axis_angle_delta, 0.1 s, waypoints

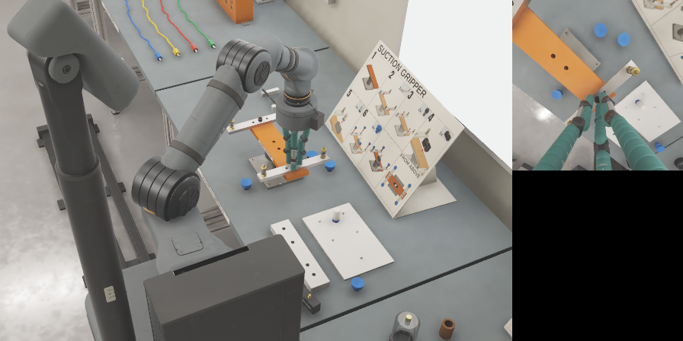R 442 -408 118, 0 -1 -100, -5 -100 1, 16. Base. Camera -695 229 1273, 67 -31 -67, -42 -91 0

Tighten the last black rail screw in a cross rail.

position: 0.0 0.0 -0.3; rotation: 0.48 -0.73 0.48 0.7; gripper: 2.2
base: -0.1 0.0 0.0
